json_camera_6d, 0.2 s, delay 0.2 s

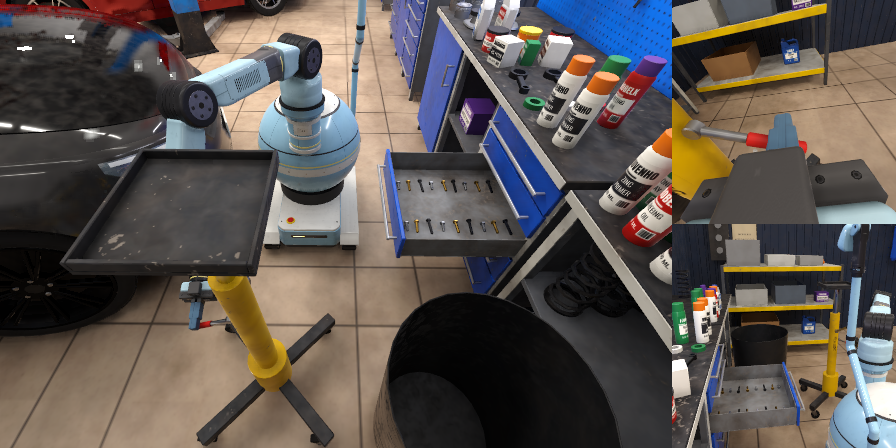R -402 288 869, 6 87 -48, -100 4 -5, 0. Camera 967, 1 -65 -76
{"arm": {"position": [-0.402, 0.288, 0.869], "rotation": [0.023, -0.486, -0.874, -0.998, 0.043, -0.050], "gripper": 0.000}}

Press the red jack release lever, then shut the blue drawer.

{"arm": {"position": [-0.402, 0.293, 0.875], "rotation": [0.024, -0.482, -0.876, -0.998, 0.042, -0.050], "gripper": 0.000}}
